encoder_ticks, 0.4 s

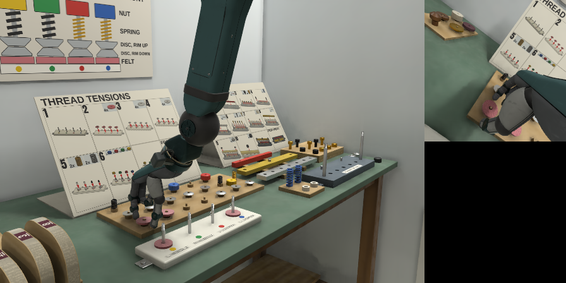R joints -15 90 75 -24 14, 623 178 29, 1 15 -99, 100 8 2, 28, tips 15 17 124, 15 76 125, 6 44 74. Torso joints 918. Camera -18 574 341, 72 -66 -20, -68 -74 0
1873,3072,2904,1773,2203,28,15,17,124,15,76,125,6,44,74,918

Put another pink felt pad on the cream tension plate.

1873,3073,2903,1773,2203,21,16,22,124,15,72,125,6,44,74,918
